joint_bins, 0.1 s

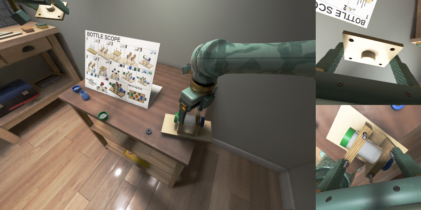R joints 119 31 -102 109 128 -96 67, 493 -104 875, 1 2 -100, 62 -79 -1, 89. L joints 146 54 -115 82 96 -63 51, 721 400 1139, 83 9 -55, -5 100 8, 85. Torso joints 190. Base. Head 3 48. Camera 216 4 1220, 67 3 -74, 5 -100 0

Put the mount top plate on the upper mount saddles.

128 121 128 119 131 127 128 183 128 128 128 128 128 128 128 174 128 128 128 128 128 128
